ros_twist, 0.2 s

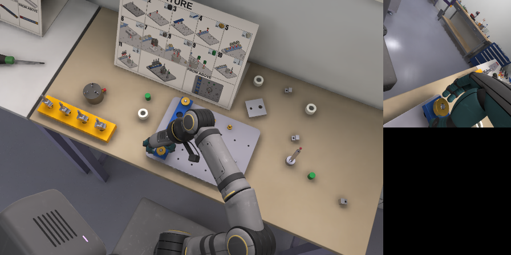R 294 169 63, 0 0 -100, -43 90 0, 41, tips 13 13 105, 18 66 106, 3 66 105. Base. Camera 9 -63 1126, 34 16 -93, 44 -90 1

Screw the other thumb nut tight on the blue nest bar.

twist: {linear: {x: -0.001, y: -0.003, z: 0.002}, angular: {x: 0.00, y: 0.00, z: 1.65}}
gripper: {position: 0.041}
thumb: {thumb_x: 0.000, thumb_y: 0.000, thumb_z: 0.000}
index: {index_x: 0.000, index_y: 0.000, index_z: 0.000}
middle: {middle_x: 0.000, middle_y: 0.000, middle_z: 0.000}
cmd_vel: {linear: {x: 0.000, y: 0.000}, angular: {z: 0.00}}
